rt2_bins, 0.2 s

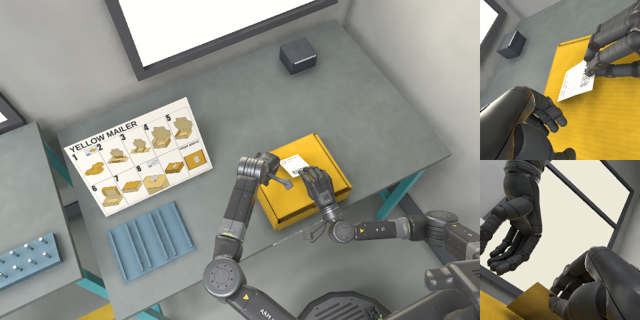R 564 -6 931, 93 0 -37, 37 0 93, 0, tips 15 41 124, 21 52 125, 3 50 125, -12 50 121, -28 49 110. L 600 98 930, -5 5 -100, -61 79 7, 30, tips 15 -25 124, 21 -69 125, 4 -69 125, -12 -70 122, -28 -72 109. Base. Camera 113 383 2112, 44 -17 -88, -43 -90 -4

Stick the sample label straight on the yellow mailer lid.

0 122 128 120 128 128 128 255 128 128 128 128 128 128 128 128 128 128 128 128 128 128 128 143 110 122 130 129 121 176 128 128 128 128 128 128 128 128 128 128 128 128 128 128 128 128 128 128
